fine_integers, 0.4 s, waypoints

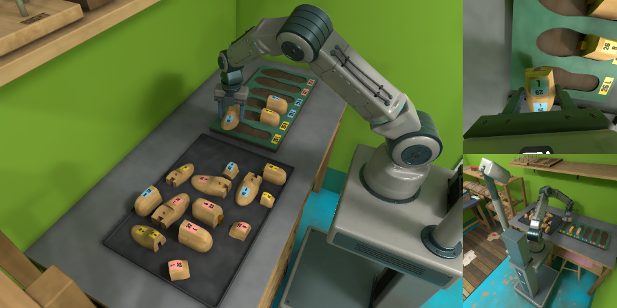R 610 -96 80, 1 0 -100, -97 -23 -1, 62. Base. Camera 202 727 802, 31 -63 -71, -90 -44 0
61019,-9597,7957,-24579,19503,-75,6249,0,0,0

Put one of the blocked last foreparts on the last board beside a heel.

60350,-14783,9480,-18899,25064,-68,5859,16,1,1
